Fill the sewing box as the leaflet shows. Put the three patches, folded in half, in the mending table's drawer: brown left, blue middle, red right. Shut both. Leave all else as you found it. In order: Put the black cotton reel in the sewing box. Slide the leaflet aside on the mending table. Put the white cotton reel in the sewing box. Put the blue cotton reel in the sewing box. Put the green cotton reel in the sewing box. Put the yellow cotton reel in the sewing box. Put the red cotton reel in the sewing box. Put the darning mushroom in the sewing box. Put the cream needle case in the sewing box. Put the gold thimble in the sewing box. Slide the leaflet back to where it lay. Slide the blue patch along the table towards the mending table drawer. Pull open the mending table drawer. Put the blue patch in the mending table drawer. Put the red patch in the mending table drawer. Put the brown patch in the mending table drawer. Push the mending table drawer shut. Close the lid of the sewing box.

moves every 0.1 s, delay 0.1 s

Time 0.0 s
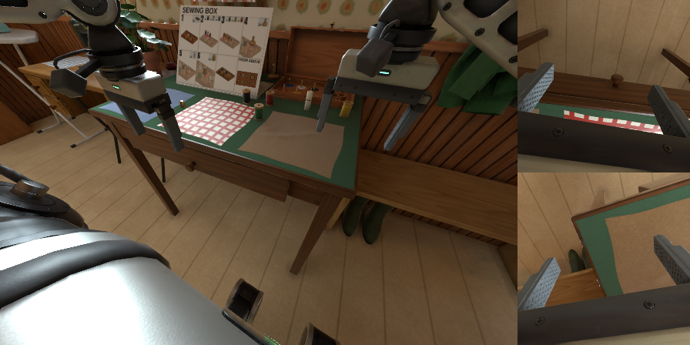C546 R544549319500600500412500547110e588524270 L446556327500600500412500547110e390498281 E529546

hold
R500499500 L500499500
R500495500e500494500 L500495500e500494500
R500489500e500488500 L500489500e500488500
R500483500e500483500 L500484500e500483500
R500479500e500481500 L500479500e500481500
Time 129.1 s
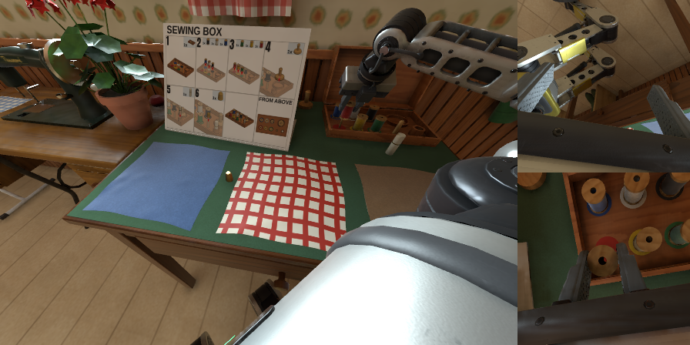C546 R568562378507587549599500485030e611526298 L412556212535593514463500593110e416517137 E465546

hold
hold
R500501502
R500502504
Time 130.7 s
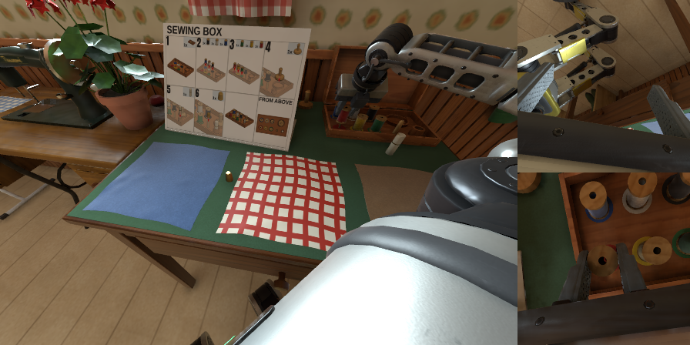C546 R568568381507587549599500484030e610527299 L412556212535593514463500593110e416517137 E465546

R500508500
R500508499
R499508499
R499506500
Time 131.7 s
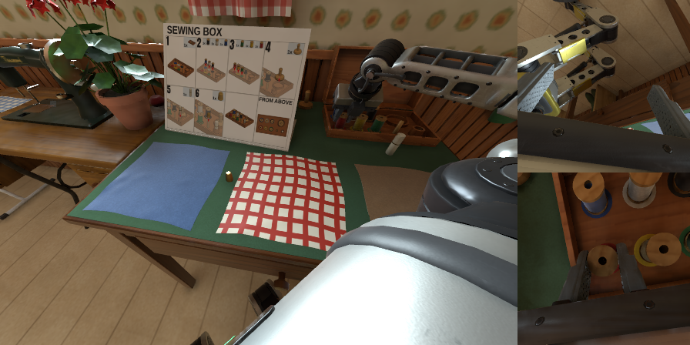C546 R568573381508587549599500484030e610526299 L412556212535593514463500593110e416517137 E465546

R500502500500500500510
hold
hold
hold
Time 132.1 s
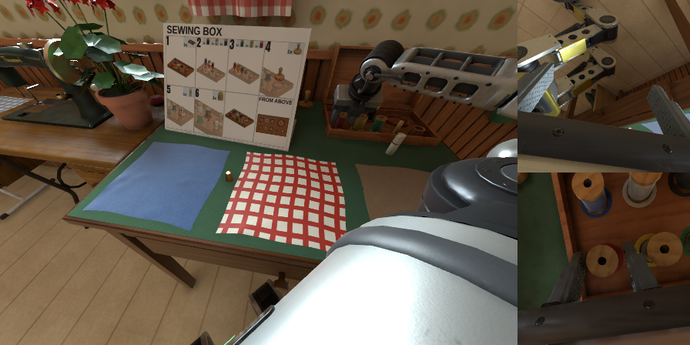C546 R568574381508587549599500484045e610526299 L412556212535593514463500593110e416517137 E465546

hold
hold
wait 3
R500496500
R500490499
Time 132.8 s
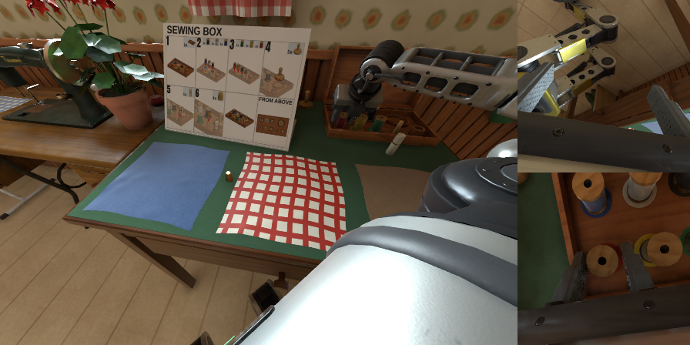C546 R568574381508587549599500484040e610526299 L412556212535593514463500593110e416517137 E465546

R500482499
R498476500
R495473505501499500500
R492473511502498499500
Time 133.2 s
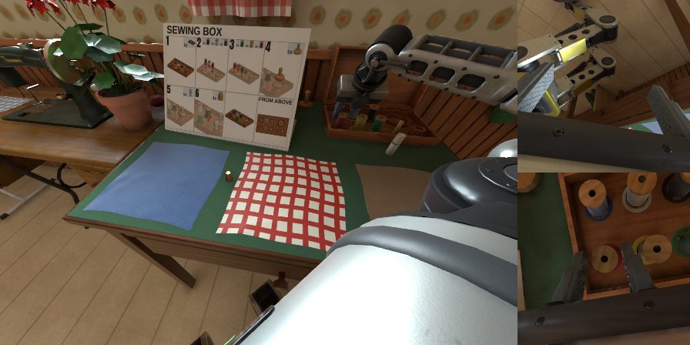C546 R567567381507587549599500484040e610526299 L412556212535593514463500593110e416517137 E465546

R487482521505497499500
R483492530509496499500
R481498534510495499500
R481500534511495499500
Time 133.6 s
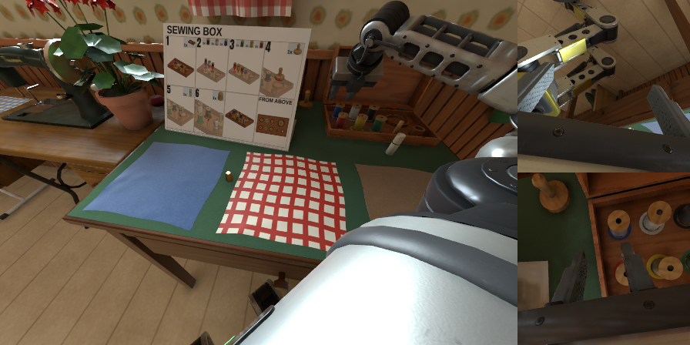C546 R562558390506583556599500489040e606528306 L412556212535593514463500593110e416517137 E465546

R481500535512495499500
R481501534511495499500
R483506533509496499500
R486511531508498500500e487506515
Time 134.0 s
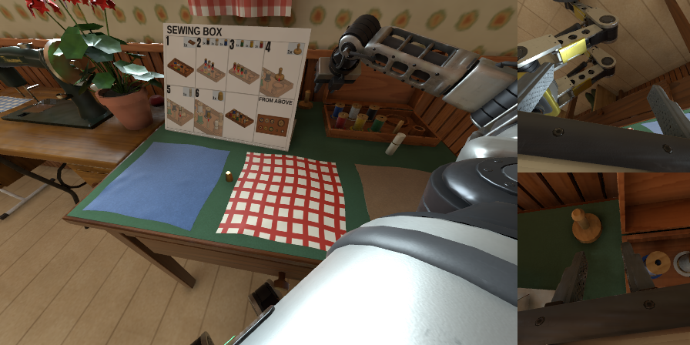C546 R552559406502572570600500497040e598533316 L412556212535593514463500593110e416517137 E465546

R489513528506499500500e486505514
R491512524505500500500e487505512
R494510517503500500500
R497505510502500500500
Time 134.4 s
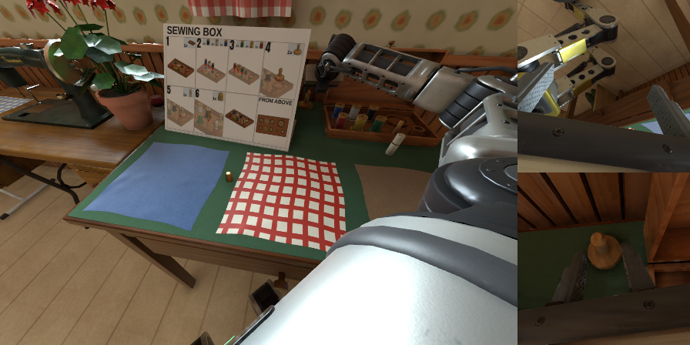C546 R548564418501566575600500498040e592535321 L412557212535593514463500593110e416517137 E465546

R499502504
hold
hold
R500500500
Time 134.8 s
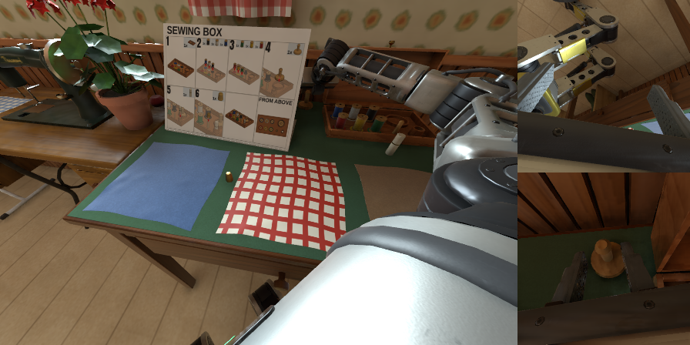C546 R547565420501565576600500498040e592535322 L412557212535593514463500593110e416517137 E465546

hold
R500501501
R500503502500500500503
R499505504
R500507506500500500496
R500509507
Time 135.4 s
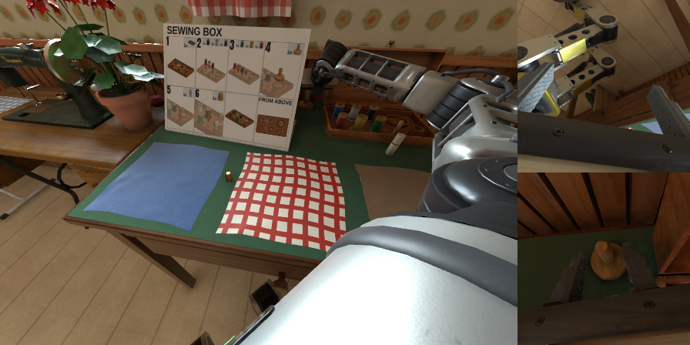C546 R547567421501565576600500498039e591536323 L412557212535593514463500593110e416517137 E465546

R500509508500500500495
R500508508
R500507506
R500506504
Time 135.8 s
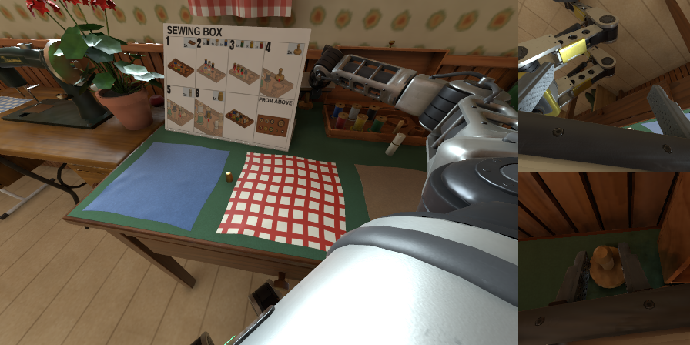C546 R547571425501565576600500498034e588537324 L412557212535593514463500593110e416517137 E465546

R500504503
hold
hold
hold
R501500500500500500496
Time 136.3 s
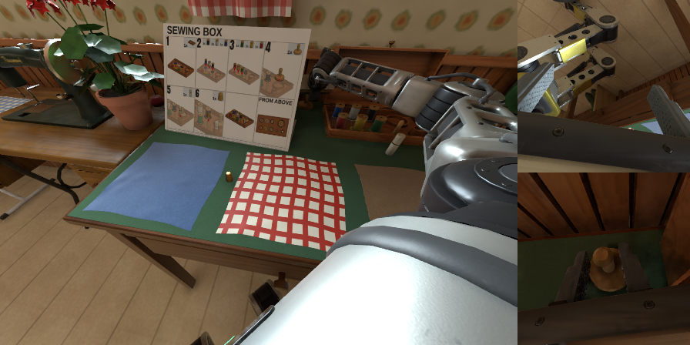C546 R547572425501565576600500498034e588538324 L412557212535593514463500593110e416517137 E465546

hold
R500500500500500500496
hold
R500500500500500500496
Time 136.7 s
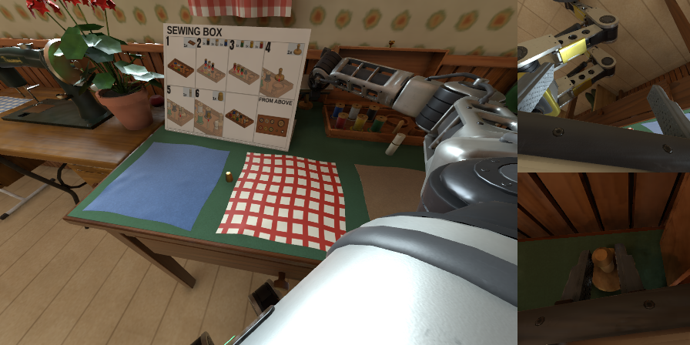C546 R547572425501565576600500498026e588538324 L412557212535593514463500593110e416517137 E465546

hold
R500500500500500500496
hold
R500500500500500500496
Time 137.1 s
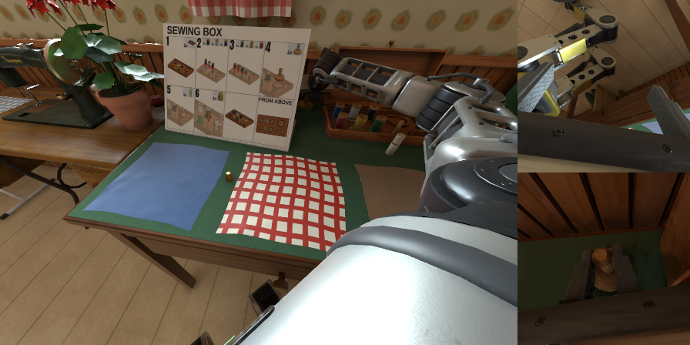C546 R547572425501565576600500499020e588538324 L412557212535593514463500593110e416517137 E465546

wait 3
R500496498
R500492495
R500484491
R500479487
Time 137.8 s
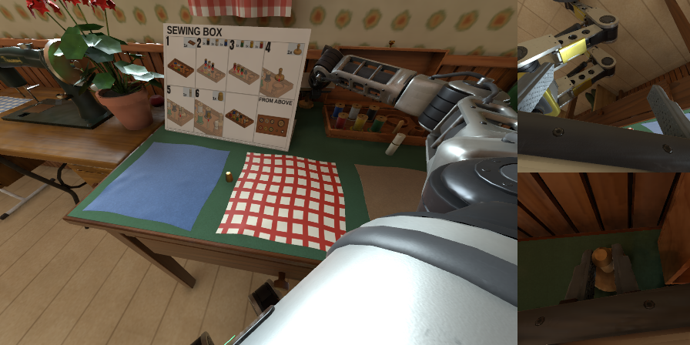C546 R547570424501565576600500498020e589537324 L412557212535593514463500593110e416517137 E465546

R501477481500501500500
R504478475
R505478472500501500500
R507479472500502500500
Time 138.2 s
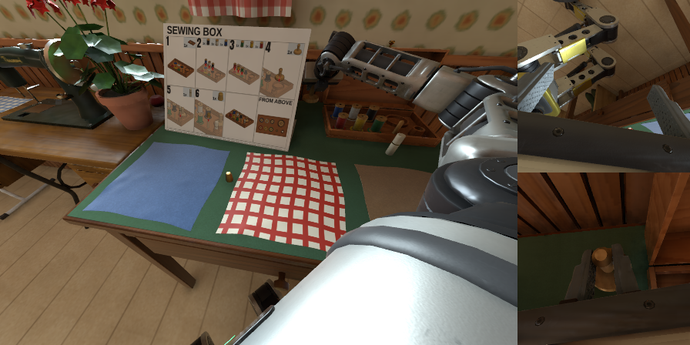C546 R548560414502564576600500497020e594534320 L412557212535593514463500593110e416517137 E465546

R511482474500503500500
R517487476500503500500
R524490478500503500500
R529493480500503500500
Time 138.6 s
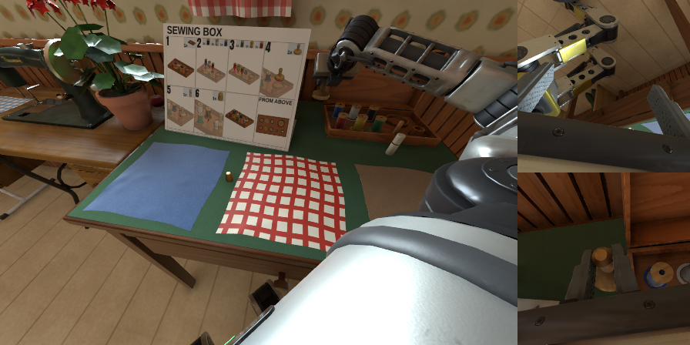C546 R556552402506564577600500493020e603530310 L412557212535593514463500593110e416517137 E465546

R531495482500503500500
R532497484501503500500
R534498487501503500500e515495473
R537498490500502500500
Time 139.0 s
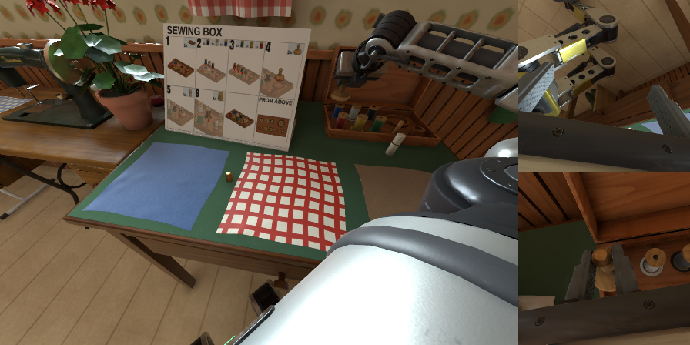C546 R568551396509563577599500489020e609527301 L412557212535593514463500593110e416517137 E465546

R537499492
R537500493500501500500
R536500493500502500500
R536500493
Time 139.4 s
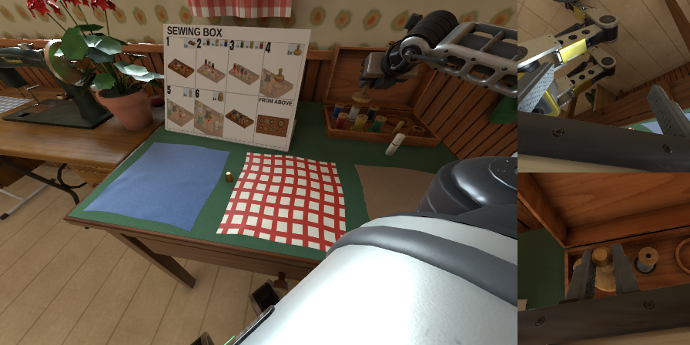C546 R585550392510563577599500487020e614525289 L412557212535593514463500593110e416517137 E465546

R535500493500501500500
R535501493
R535506495500501500500
R536510497e503504487
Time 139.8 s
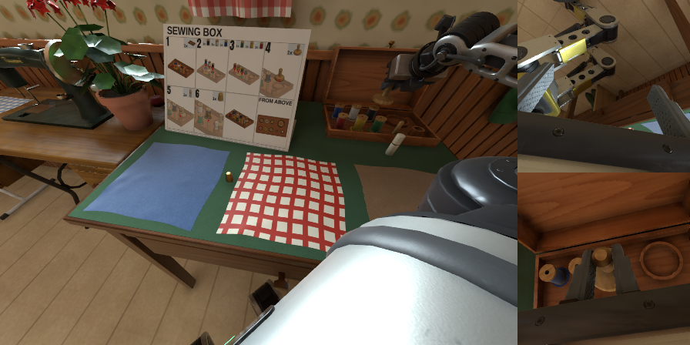C546 R602551389511563577599500485020e617523279 L412557212535593514463500593110e416517137 E465546

R534515500e502504491
R532517501e501502494
R529515501
R524512501
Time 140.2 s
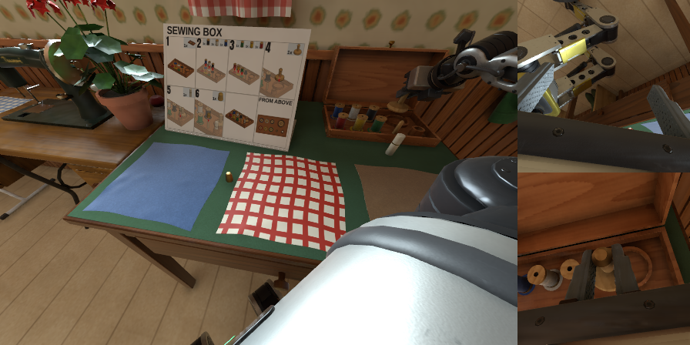C546 R616558390512563577599500485020e618524276 L412556212535593514463500593110e416517137 E465546

R516509501
R510506501
hold
hold
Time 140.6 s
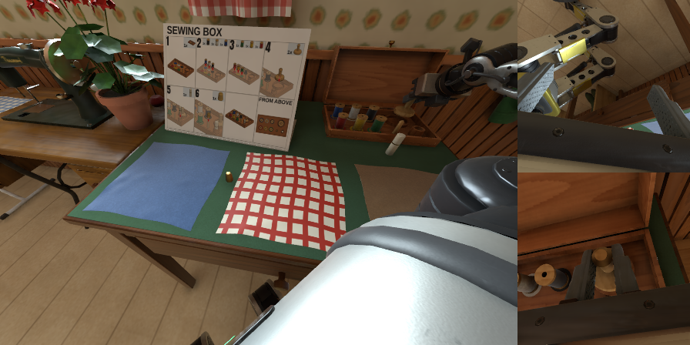C546 R621561390512563576599500485020e618525276 L412556212535593514463500593110e416517137 E465546

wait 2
R500501501
R500503502
R500505503
R499507503
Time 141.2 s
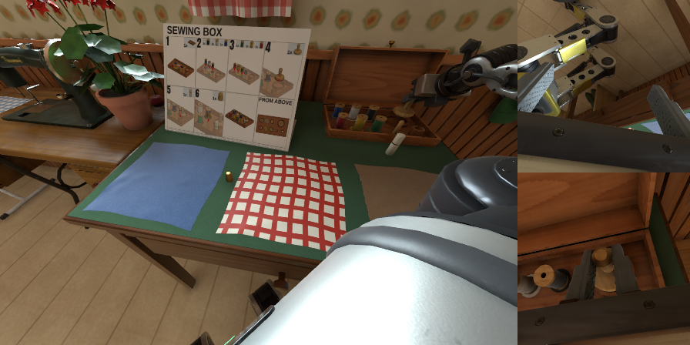C546 R621562391512563577599500485020e618525277 L412557212535593514463500593110e416517137 E465546

R499509503
R499509503
R500510502
R500511500
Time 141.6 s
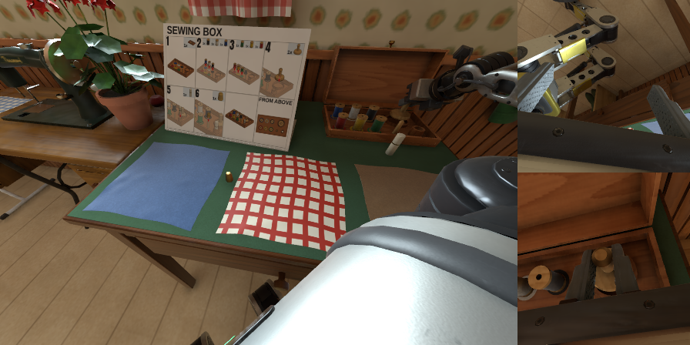C546 R621565392512563577599500485020e618525278 L412556212535593514463500593110e416517137 E465546

R500510500
R500508500
R500505500
R500503500
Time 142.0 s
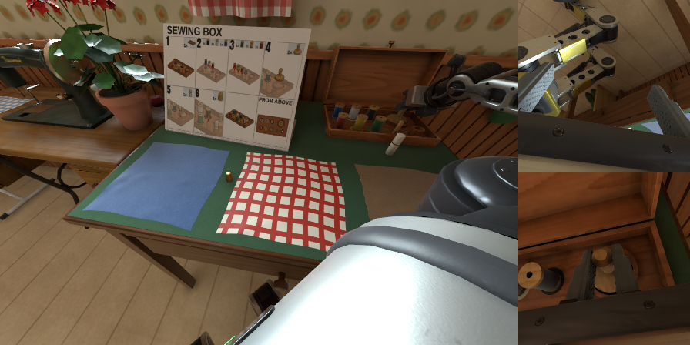C546 R621569392512563576599500485020e617525278 L412557212535593514463500593110e416517137 E465546

R499502500
hold
R500501500
hold
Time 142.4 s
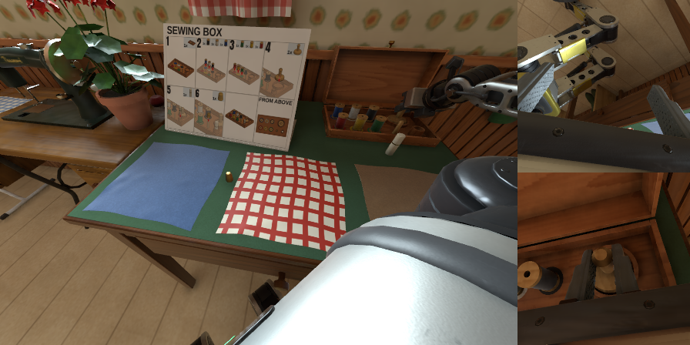C546 R621570392512563577599500485020e618525278 L412557212535593514463500593110e416517137 E465546

R500501500500500500516
hold
hold
hold
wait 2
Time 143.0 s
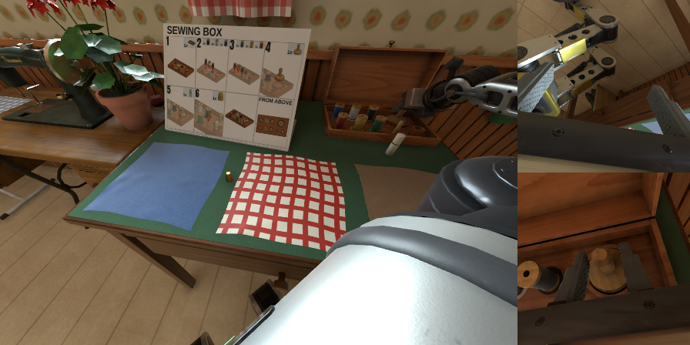C546 R621570392512563577599500485036e617525278 L412556212535593514463500593110e416517137 E465546

R499496499
R498491496
R497485491499500500500
R496479486498500500500e502499487
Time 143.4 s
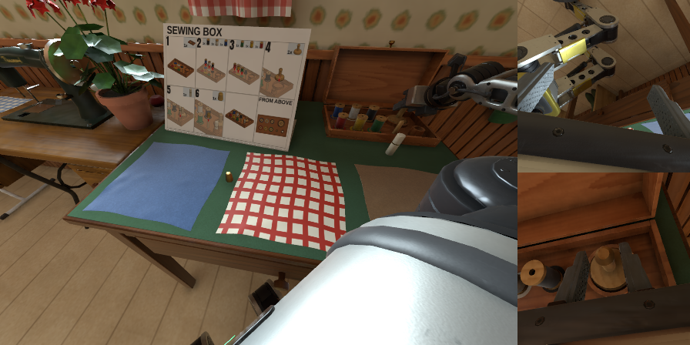C546 R620568391512563577599500485036e618525277 L412556212535593514463500593110e416517137 E465546

R492477479495501501500
R488478473493502501500
R485481470491502501500
R484483469491502502505
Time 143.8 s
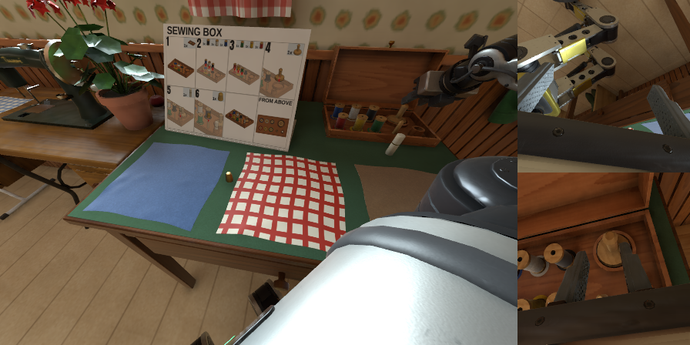C546 R615557379513571570598500482036e618522269 L412557212535593514463500593110e416517137 E465546

R481490468491502502500
R479498467492502502500
R477503468493501502500e499497484
R476505468493501502500
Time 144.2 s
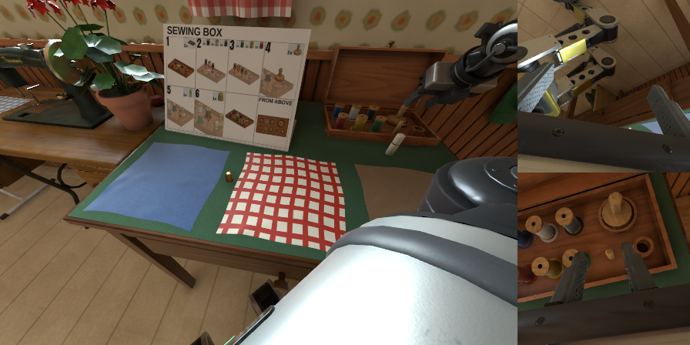C546 R607555365513578561598500480041e618518262 L412557212535593514463500593110e416517137 E465546

R475507468493501502500
R476509469493501501500
R482514474494501501500
R488517481496501501500
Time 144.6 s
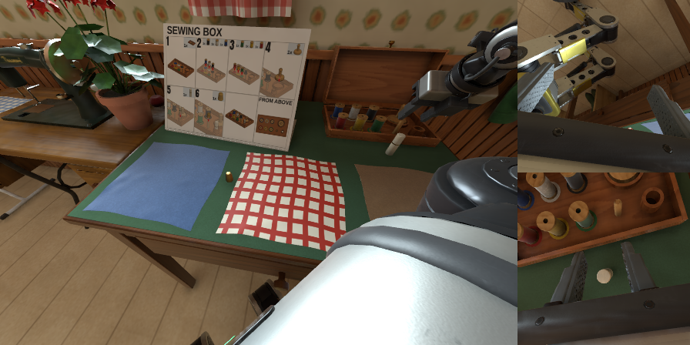C546 R598558353512583554598499478041e617516257 L412557212535593514463500593110e416517137 E465546

R493515488
R497510493499500501500
R499505497
hold
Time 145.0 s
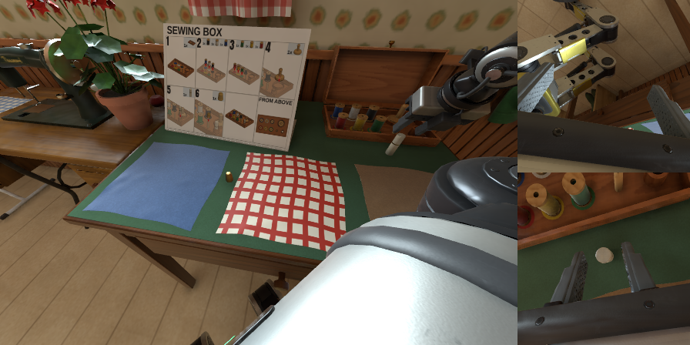C546 R595563348512585551597500478041e617516253 L412557212535593514463500593110e416517137 E465546

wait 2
R500501501
R500503502500500500503
R500508502
R500511502500500500496
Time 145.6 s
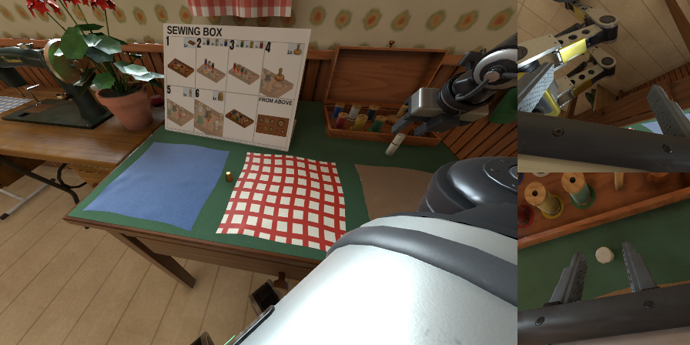C546 R595564348512585551597500478044e617516254 L412557212535593514463500593110e416517137 E465546

R499513503
R499515503e502506504
R500515502500500500496
R500512502
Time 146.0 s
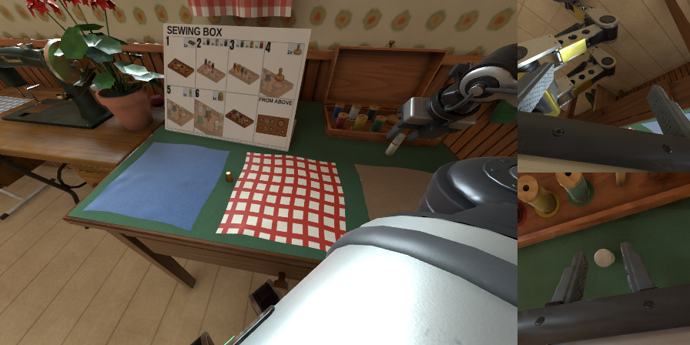C546 R595570349512585551597500478040e617518255 L412557212535593514463500593110e416517137 E465546

R500508501500500500496
R501505501
hold
R500501500
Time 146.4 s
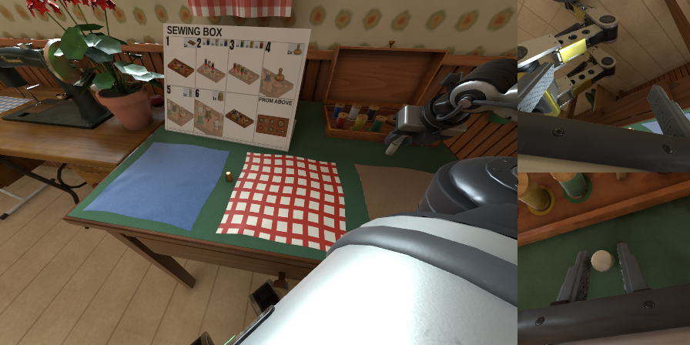C546 R595574350512585551597500478032e618518256 L412557212535593514463500593110e416517137 E465546

hold
hold
R500500500500500500496
hold
R500500500500500500496
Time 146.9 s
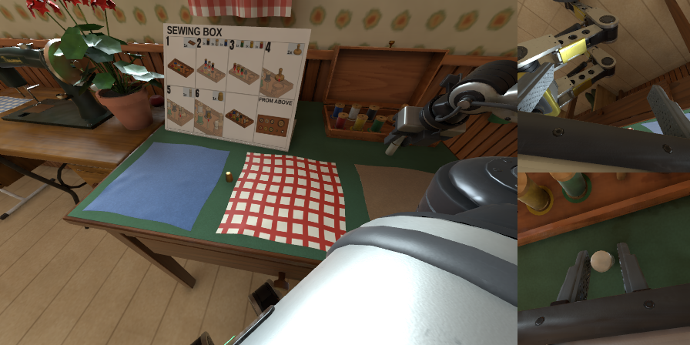C546 R595574350511585551598500478028e618518256 L412557212535593514463500593110e416517137 E465546

hold
R500500500500500500496
hold
R500500500500500500496
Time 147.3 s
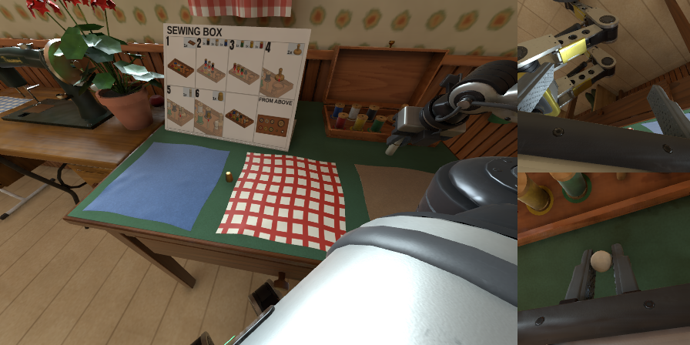C546 R595574350511585551598500478019e618518256 L412557212535593514463500593110e416517137 E465546

hold
R500500500500500500496
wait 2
R500496500
R500491500
R500483499
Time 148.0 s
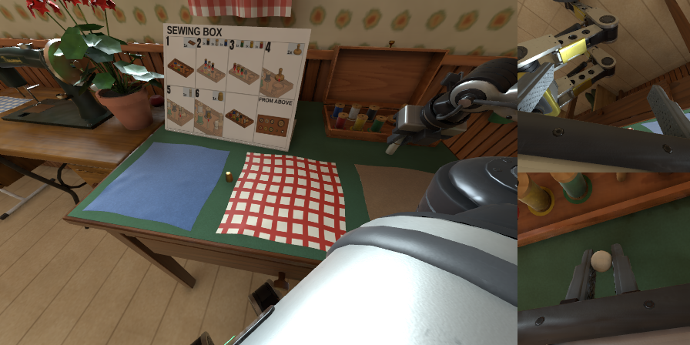C546 R595573350511585551598500478019e618518256 L412557212535593514463500593110e416517137 E465546

R501477500
R507477503
R515481507
R523486512
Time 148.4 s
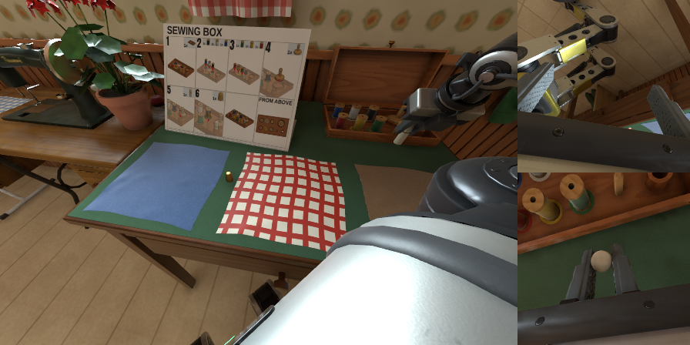C546 R597564351511585551598500478019e617517255 L412557212535593514463500593110e416517137 E465546

R528491515
R530494515500499500500e502506508
R531496514
R532499514500497499500
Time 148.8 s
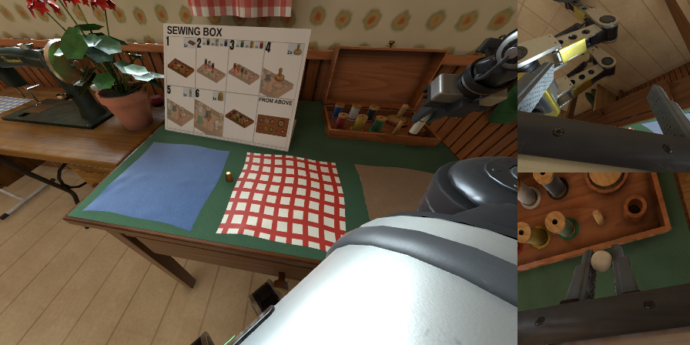C546 R609560357511585551598501479019e618517258 L412557212535593514463500593110e416517137 E465546

R531502514500496499500
R525505514500496500500
R518507514
R512507511501499499500
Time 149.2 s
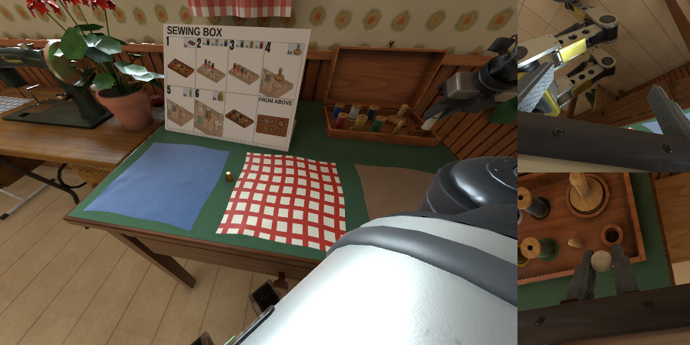C546 R621561363508585551599500484019e618519262 L412557212535593514463500593110e416517137 E465546

R506505507
R502502503500500500500
hold
R500500500
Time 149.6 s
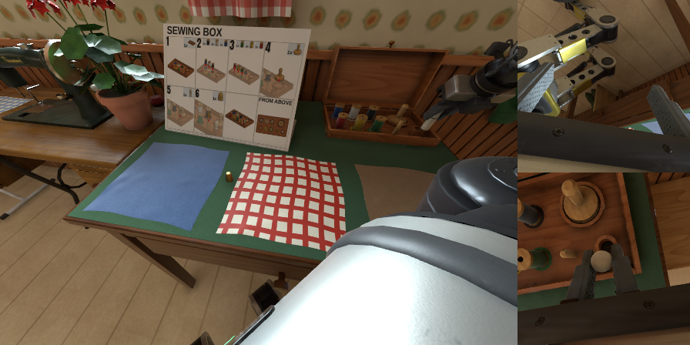C546 R624563366508585552599500485019e618520265 L412557212535593514463500593110e416517137 E465546

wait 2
R501500501
R501501503
R501502506
R502503507
R502503508
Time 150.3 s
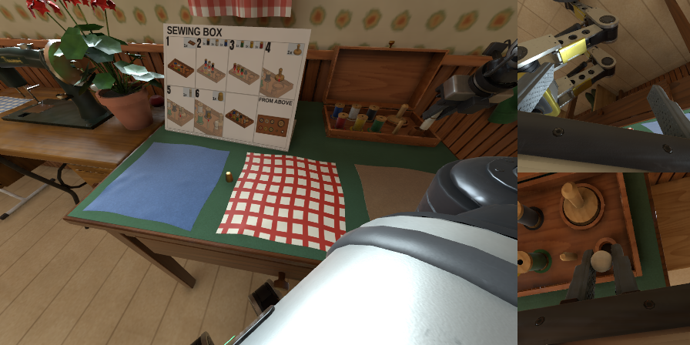C546 R624563368508585552599500485019e618520267 L412557212535593514463500593110e416517137 E465546

R502503508
R501502506
R500501504
hold
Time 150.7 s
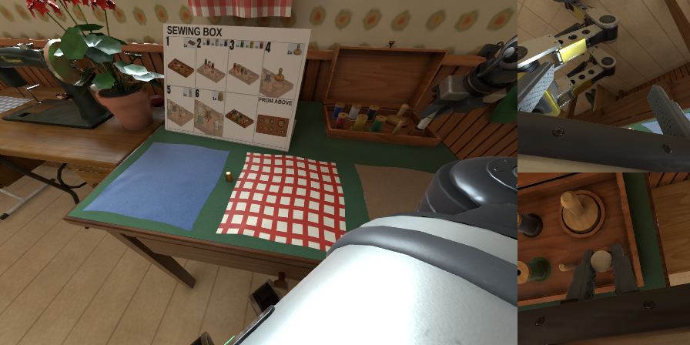C546 R625565371508585552599500485019e618521270 L412557212535593514463500593110e416517137 E465546

hold
hold
R501501500
hold
R500503500
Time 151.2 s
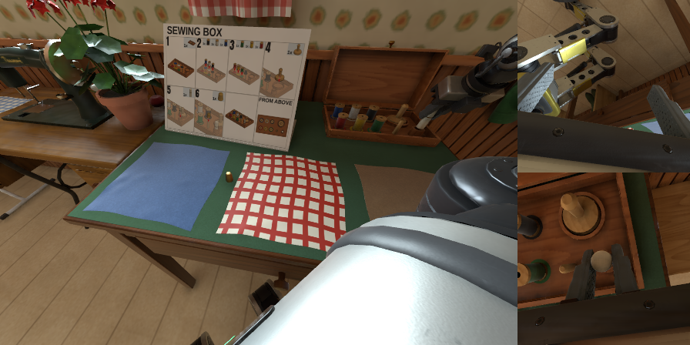C546 R625565371508585552599500485019e618521271 L412557212535593514463500593110e416517137 E465546

R499505500e501506500
R500506500e501506500
R500507500e500501499
R500507499
